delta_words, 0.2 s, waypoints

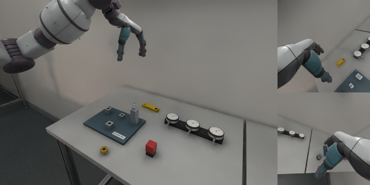R 248 142 155, 0 100 0, 81 0 59, 119, tips 21 -13 152, 30 130 154, 6 130 155. L -31 148 667, 0 100 0, -76 0 -65, 107, tips 22 4 154, 30 -122 155, 6 -124 155. Camera 439, 0 45 89, 100 0 0

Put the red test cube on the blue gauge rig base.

R up 1 tipaway 0 L right 12 down 29 near 44 ccw 3 close 5t500497500i500503500m500505500
